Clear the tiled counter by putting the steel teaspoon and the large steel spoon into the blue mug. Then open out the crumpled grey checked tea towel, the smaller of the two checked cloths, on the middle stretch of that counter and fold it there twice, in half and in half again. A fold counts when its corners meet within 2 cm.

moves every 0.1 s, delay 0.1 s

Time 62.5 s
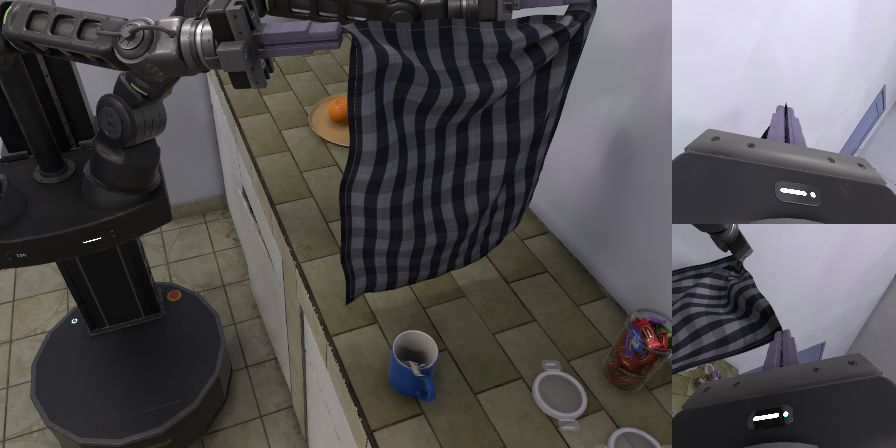C544 R502574412596481480480402496002e358600455 L594574451595479475470473409003e446595485

hold
hold
hold
hold
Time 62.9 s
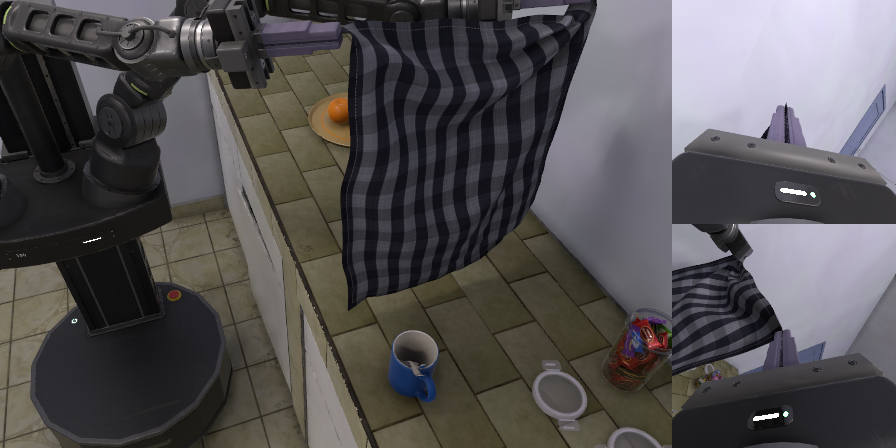C544 R502574412596481480480402496002e358600455 L594574451595479475470473409003e446595485

hold
hold
hold
hold
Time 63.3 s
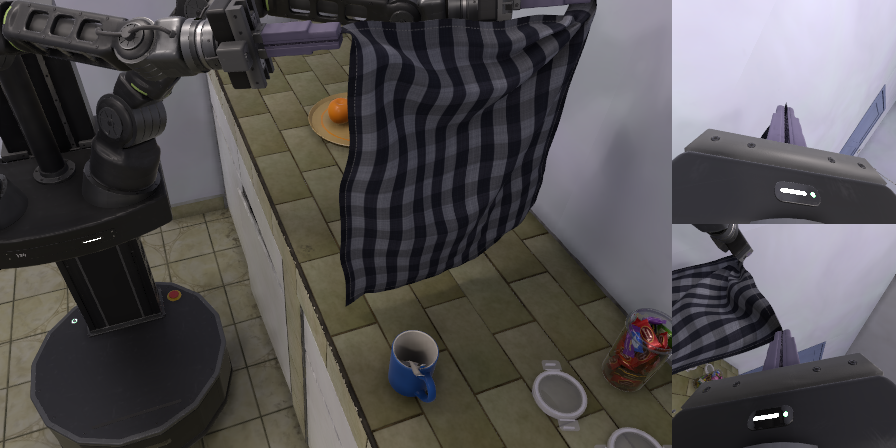C544 R502574412596481480480402496002e358600455 L594574451595479475470473409003e446595485

hold
hold
hold
hold
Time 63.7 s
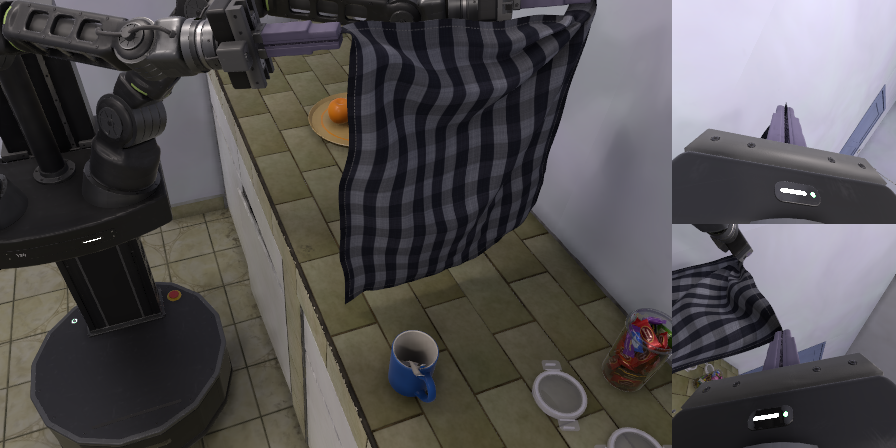C544 R502574412596481480480402496002e358600455 L594574451595479475470473409003e446595485

hold
hold
hold
hold
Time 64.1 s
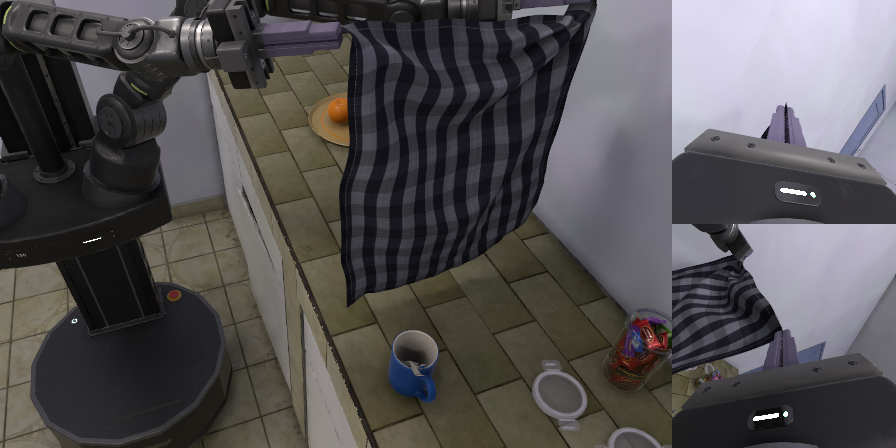C544 R502574412596481480480402496002e358600455 L594574451595479475470473409003e446595485

hold
hold
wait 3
Re500500494
Re497498488
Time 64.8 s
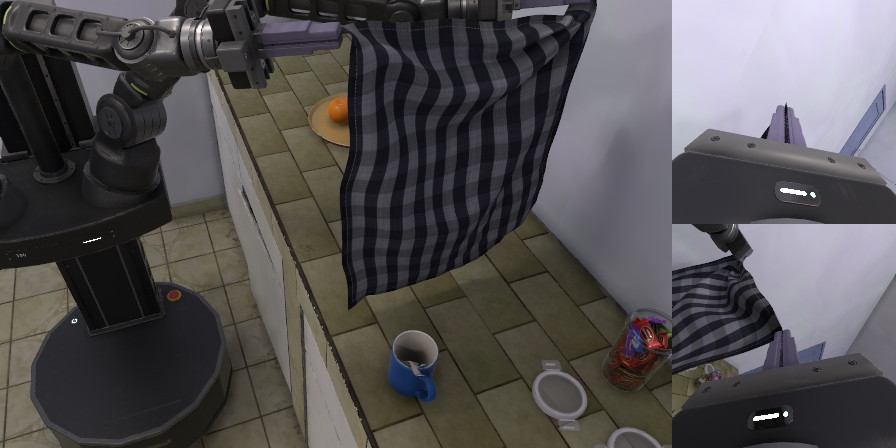C544 R502574412596481480480402496002e358599454 L594574451595479475470473409003e446596485

Re496497486
Re497498487
Re498499487
hold
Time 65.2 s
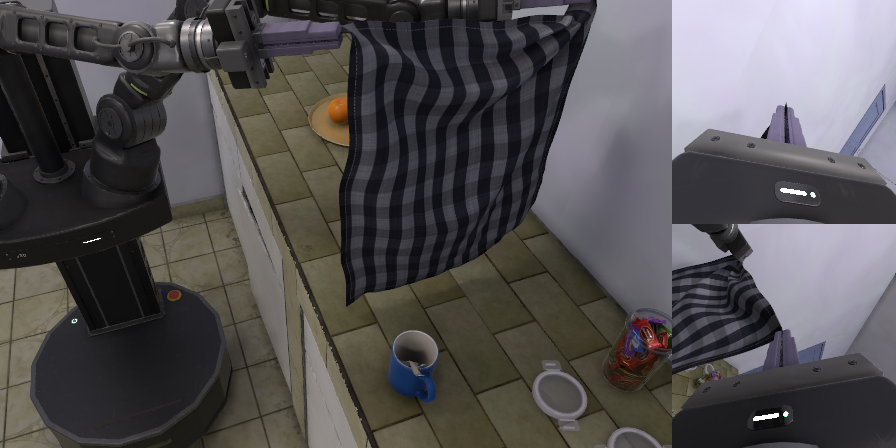C544 R502574412596481479479402496002e356598450 L594574451595479475470473409003e446596485

Re498500488
hold
Re498500486
R499500501 L498499500
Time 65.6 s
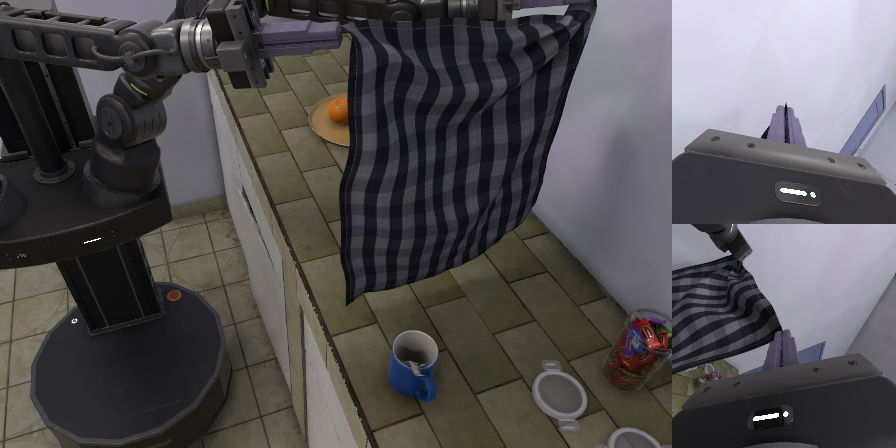C544 R502574412596481479480402496002e355598445 L594574451595479475470473409003e446596485

R501497491 L504502486
R506495482499499500500 L511505468
R509495474 L516508456
R508494475 L515508457
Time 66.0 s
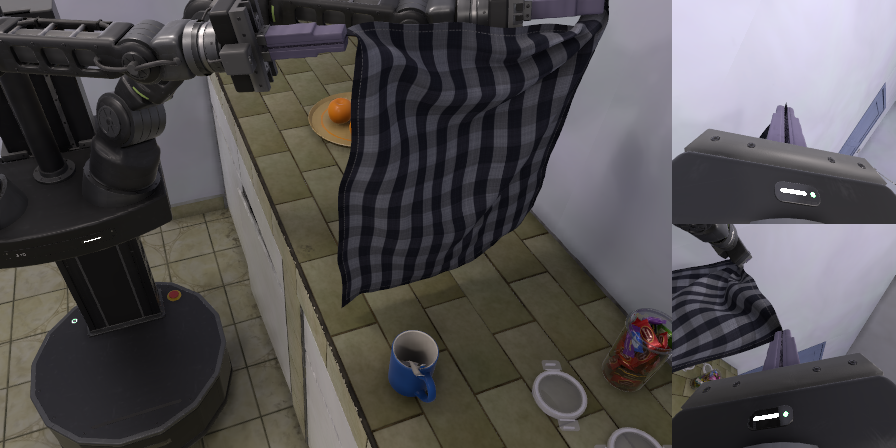C544 R505573406596481480480402496002e357601439 L597576442595479475470473409003e450599480

R498497500 L502508489
R487502530e483475522 L487507529
R479504550499500500500e477468535 L478506552
R479520550500501503500e478474539 L481527544503498504500
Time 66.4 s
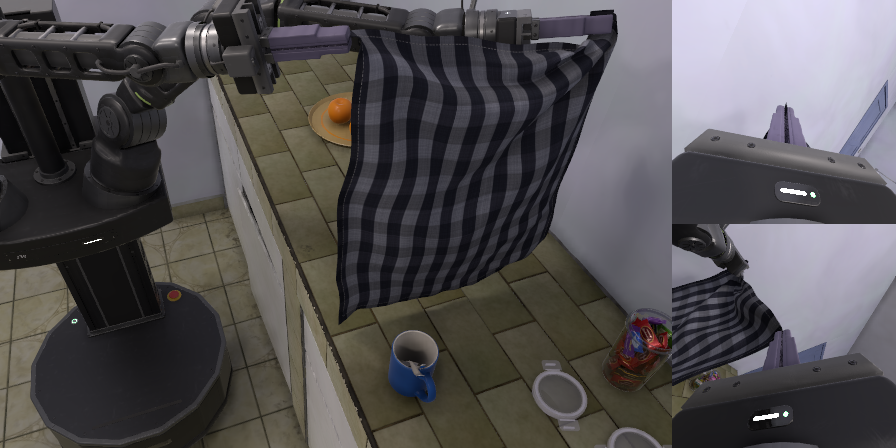C544 R502574414596481481480402496002e354597442 L596581446595479475470472409003e449598481

R483538543502501506500 L488551530507495508500
R489554526502501507500 L494565518508494510500
R494564514502499507500 L496568514507494511500
R496564514507494507500 L496566515507494511500
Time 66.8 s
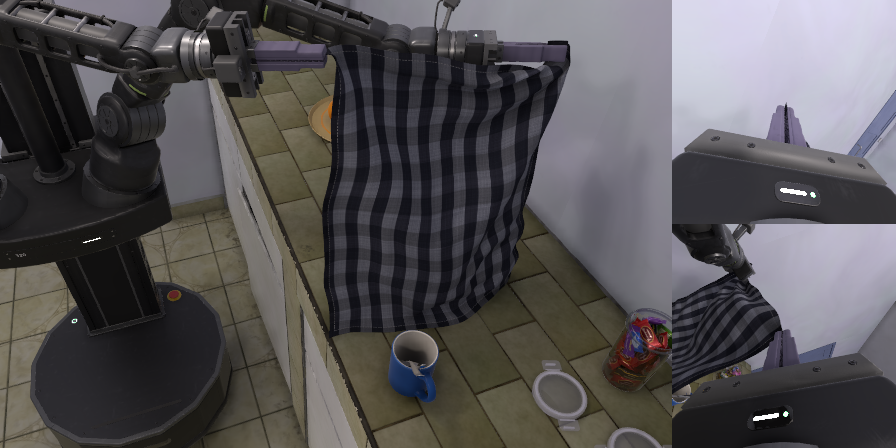C544 R497592426597489480488401494002e348592453 L593603455598492480479478405003e444594484

R493556520512488506500 L493559519508494510500
R489546528514486506500 L490548527507494511500
R487540535514486507500 L488538533507494511500
R487538539514486508500 L487533537506495511500
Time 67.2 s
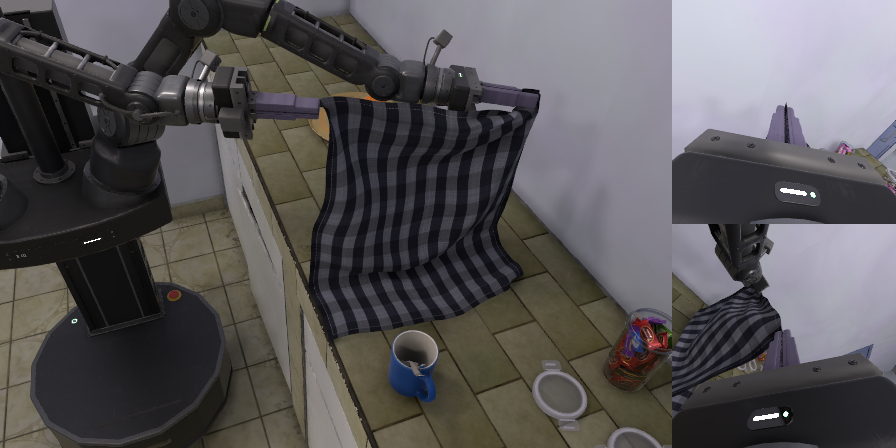C544 R495616436600501495500403476002e345591444 L590628465599510489491486401003e444594483

R487539538514486508500 L487534538506496512500
R486538536513486509500 L487535537506496512500
R486539536512487510500 L486535535506495511500
R486538536512487510500 L485534536505495511500
